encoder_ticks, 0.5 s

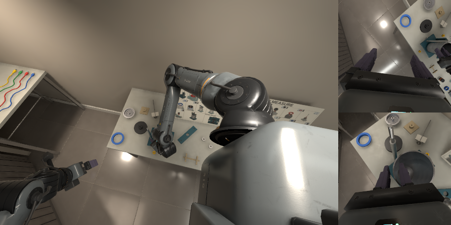R joints 49 44 -115 111 -30 -85 -19, 319 -256 172, 54 -35 -77, -50 -86 5, 28. L joints 97 14 -113 87 -54 3 -63, 540 -7 396, 15 -23 -96, -75 -66 4, 94. Torso joints 695. Camera 174 -61 1007, 10 -43 -90, -97 -22 0
2600,2543,738,3313,1705,1080,1831,28,3157,2202,758,3042,1439,2085,1331,94,695

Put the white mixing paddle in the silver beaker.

2556,2594,828,3375,1685,1046,1779,28,3157,2202,758,3042,1438,2085,1331,94,695
